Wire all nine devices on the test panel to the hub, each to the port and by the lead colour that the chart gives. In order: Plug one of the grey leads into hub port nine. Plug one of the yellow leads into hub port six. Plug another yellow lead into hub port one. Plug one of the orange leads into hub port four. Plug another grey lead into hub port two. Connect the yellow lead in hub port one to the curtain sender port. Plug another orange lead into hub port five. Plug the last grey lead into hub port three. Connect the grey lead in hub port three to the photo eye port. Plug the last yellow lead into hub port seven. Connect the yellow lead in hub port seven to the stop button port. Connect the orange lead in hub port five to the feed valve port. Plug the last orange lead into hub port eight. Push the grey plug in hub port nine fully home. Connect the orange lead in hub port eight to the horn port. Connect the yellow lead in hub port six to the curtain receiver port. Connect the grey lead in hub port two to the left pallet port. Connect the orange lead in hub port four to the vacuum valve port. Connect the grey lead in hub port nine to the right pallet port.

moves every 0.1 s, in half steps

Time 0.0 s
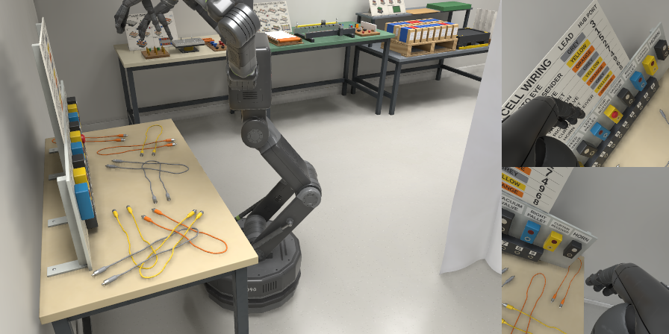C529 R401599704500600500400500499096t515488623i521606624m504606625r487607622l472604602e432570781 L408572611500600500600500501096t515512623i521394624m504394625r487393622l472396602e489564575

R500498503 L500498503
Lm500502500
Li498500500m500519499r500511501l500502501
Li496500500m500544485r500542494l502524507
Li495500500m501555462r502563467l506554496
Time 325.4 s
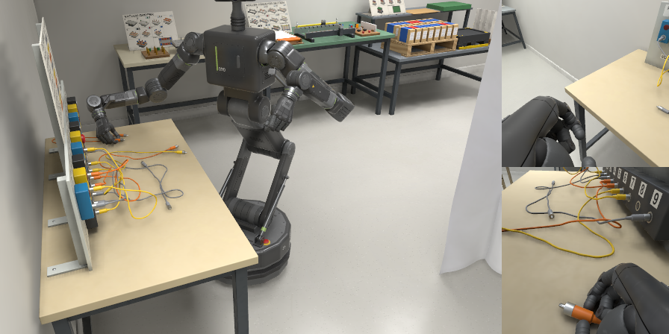C529 R339723717555583499500500400004t518532607i519559608m506543574r490541566l478539559e378679774 L509664614444583501504501600011t517472607i517434608m507457574r490459566l479460559e589669679

Rt501509495i502491495m500500498r500500498l501500499
Rt502516492i503485491m500500497r500500497l501500497
Rt501513494i502488494m500500497
Rm500500497r500500497l501500497
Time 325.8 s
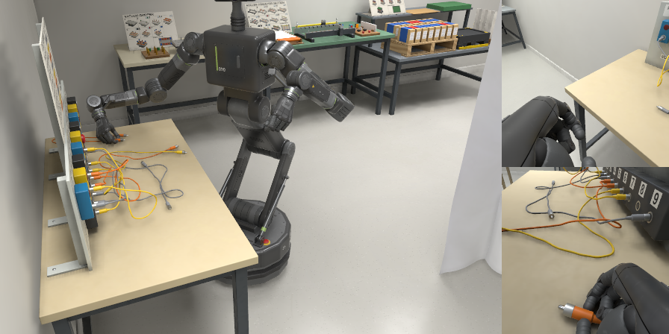C529 R339723717555583499500500400001t518534606i518557607m506543571r490540563l479539557e378679774 L509664614444583501504501600011t517472607i517434608m507457574r490459566l479460559e589669679

R500496500i502488494m500500497r500500497
R499478498m500500497l500500498
R499456496502504499500t501507497i502492496m500500497r500500497l500500498
R502440486502520499500m500500497l500500498
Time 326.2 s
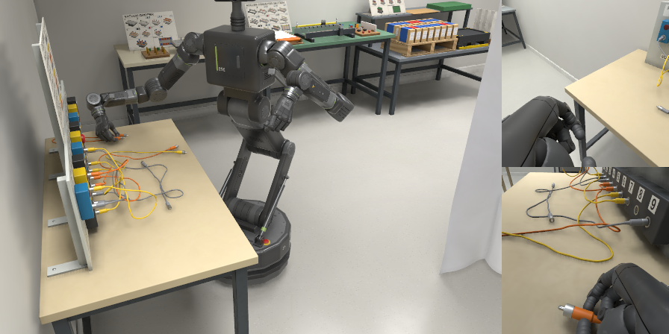C529 R339719717555583499499500400001t517534606i519557608m507543567r490540560l479539554e378679775 L509664614444583501504501600011t517472607i517434608m507457574r490459566l479460559e589669679

R507436475503538500500m500500497r500501497l500501498
R509448469503552500500t501509496i501491495m500500497
R507462465503556500500t501508496i500492496m500501498l500501499e550536518
R507474465503558500500t501509496i501491495r499501498l500501499e553538508
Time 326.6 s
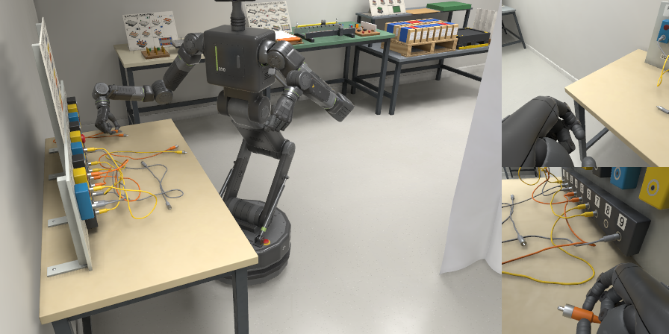C529 R340708710552584483466502406002t517534606i519557608m507544564r490541558l479540552e385684781 L509664614444583501504501600011t517472607i517434608m507457574r490459566l479460559e589669679

R505480466503558500500t502510495i502490494m500501499
R505484466503558500500t502512494i503488493l500501499
R505486466504558499500t502514493i502487492r500501499
R506486464504556499500t502515492i500485491
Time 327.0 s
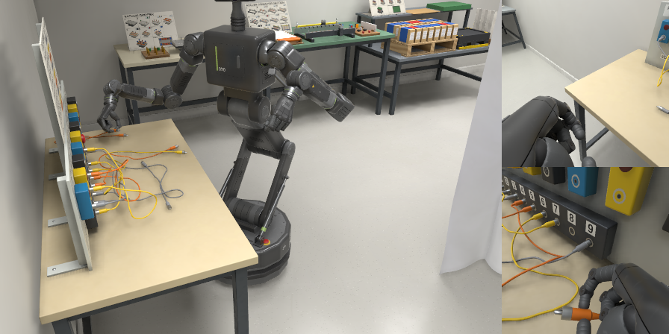C529 R341705703541585466431504427001t516534607i526556608m506545563r490542556l478542551e395691781 L509664614444583501504501600011t517472607i517434608m507457574r490459566l479460559e589669679

R507488462504556499500t504517489i496486490
R507490462504556499500t505517490i499485490r500501500e547528459
R507494462503558498500
R506496461503558498500
